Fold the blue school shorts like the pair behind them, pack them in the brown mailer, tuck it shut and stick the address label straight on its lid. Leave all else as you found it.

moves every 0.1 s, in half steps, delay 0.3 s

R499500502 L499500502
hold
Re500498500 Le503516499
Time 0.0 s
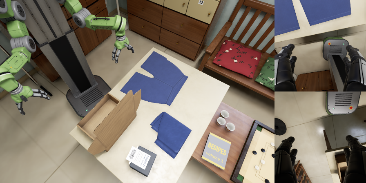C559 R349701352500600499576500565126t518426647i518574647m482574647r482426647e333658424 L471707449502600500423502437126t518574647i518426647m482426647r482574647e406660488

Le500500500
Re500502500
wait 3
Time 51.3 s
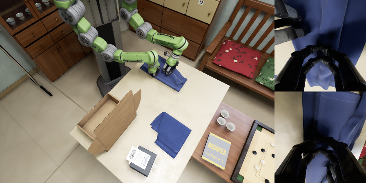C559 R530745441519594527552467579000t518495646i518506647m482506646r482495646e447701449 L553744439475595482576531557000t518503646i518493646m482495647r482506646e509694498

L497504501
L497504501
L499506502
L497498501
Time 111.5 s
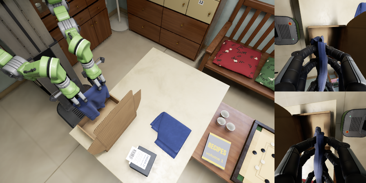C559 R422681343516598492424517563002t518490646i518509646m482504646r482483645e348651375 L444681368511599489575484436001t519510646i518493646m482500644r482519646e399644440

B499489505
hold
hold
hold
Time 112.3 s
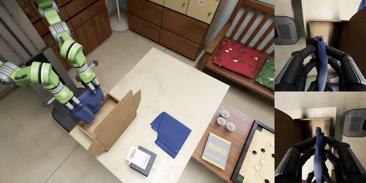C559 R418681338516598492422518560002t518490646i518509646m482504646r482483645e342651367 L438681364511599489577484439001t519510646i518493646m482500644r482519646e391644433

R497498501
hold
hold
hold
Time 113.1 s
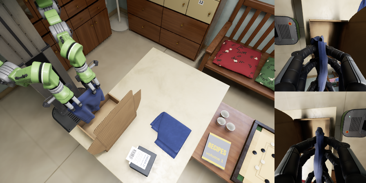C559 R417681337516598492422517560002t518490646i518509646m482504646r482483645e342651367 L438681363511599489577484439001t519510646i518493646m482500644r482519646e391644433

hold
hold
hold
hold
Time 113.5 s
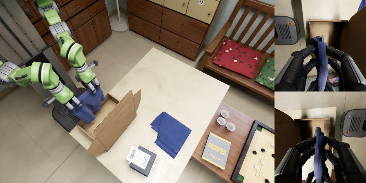C559 R417681337516598492422517560002t518490646i518509646m482504646r482483645e342651367 L438681363511599489577484439001t519510646i518493646m482500644r482519646e391644433

hold
hold
hold
hold
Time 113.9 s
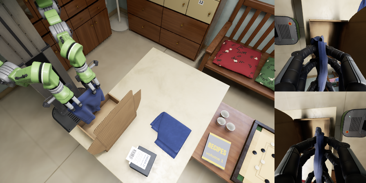C559 R417681337516598492422517560002t518490646i518509646m482504646r482483645e342651367 L438681363511599489577484439001t519510646i518493646m482500644r482519646e391644433

hold
hold
hold
hold
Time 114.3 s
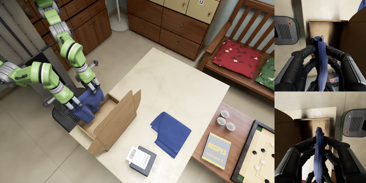C559 R417681337516598492422517560002t518490646i518509646m482504646r482483645e342651367 L438681363511599489577484439001t519510646i518493646m482500644r482519646e391644433

hold
hold
hold
hold
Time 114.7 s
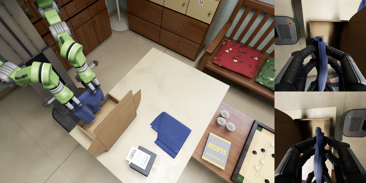C559 R417681337516598492422517560002t518490646i518509646m482504646r482483645e342651367 L438681363511599489577484439001t519510646i518493646m482500644r482519646e391644433

hold
hold
hold
hold
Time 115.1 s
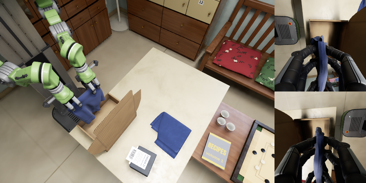C559 R417681337516598492422517560002t518490646i518509646m482504646r482483645e342651367 L438681363511599489577484439001t519510646i518493646m482500644r482519646e391644433

hold
hold
hold
hold
hold
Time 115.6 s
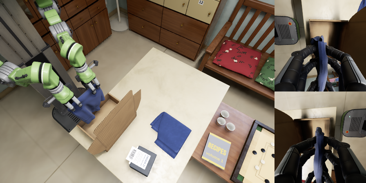C559 R417681337516598492422517560002t518490646i518509646m482504646r482483645e342651367 L438681363511599489577484439001t519510646i518493646m482500644r482519646e391644433

hold
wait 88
R506498497 L506498497
R516498491 L515498490
R526500485 L526500485
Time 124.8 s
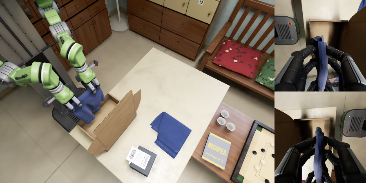C559 R417681337516598492422517560002t518490646i518509646m482504646r482483645e342651367 L438681363511599489577484439001t519510646i518493646m482500644r482519646e391644433

R534502479 L533500481
R536502478500498500500 L535500478
R535502478 L533502477498498499500
R532502478499498497500 L531502480
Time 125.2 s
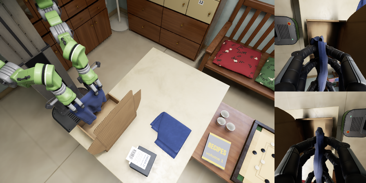C559 R422681335516598492422517560002t518490646i518509646m482504646r482483645e345651365 L442682361511599489577485439001t519510646i518493646m482500644r482519646e393644431

R531504480 L530502482
R528504481 L528502481
R528506481 L528506481
R531510480 L531510480
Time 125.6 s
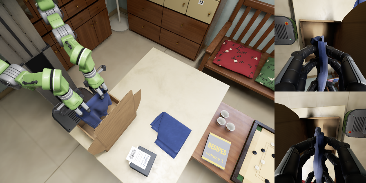C559 R430682330516598493421517559002t518490646i518509646m482504646r482483645e352649362 L450682356511599489578485439001t519510646i518493646m482500644r482519646e398643425

R532516478 L533516477
R530522477 L530520477
R526526477 L526524480
R520528483 L521528486
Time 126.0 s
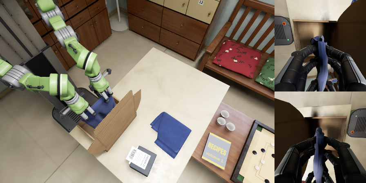C559 R436684326516598492421517559002t518490646i518509646m482504646r482483645e358648359 L456685351511599489578485439001t519510646i518493646m482500644r482519646e403642420

R515530490 L516530491
R507532495 L509532496
R504534497 L504536497
R503538499 L502542501
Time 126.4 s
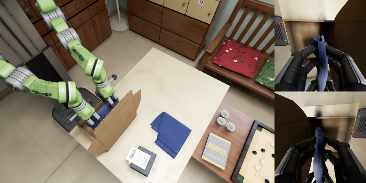C559 R442690321516598493421517559002t518490646i518509646m482504646r482483645e363648356 L462690347511599489578485439001t519510646i518493646m482500644r482519646e407641416

R502540501 L502544501
R499542502500498500500 L500544500m500534473
R499542502 L497542501500498500500
R497542501 L495540502
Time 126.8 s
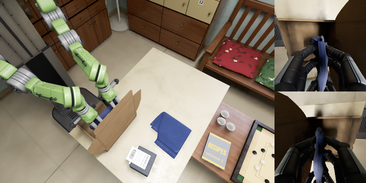C559 R444698320516598492421517559002t518490646i518508646m482504646r482483645e364650356 L463699346511599489578485439001t519510646i518493646m482500644r482519646e408644415

R495540504502500501500 L494538503
R492540507 L493538505501500503500
R489538508502500501500 L494538508
R488538510503500504500 L492536507503500504500
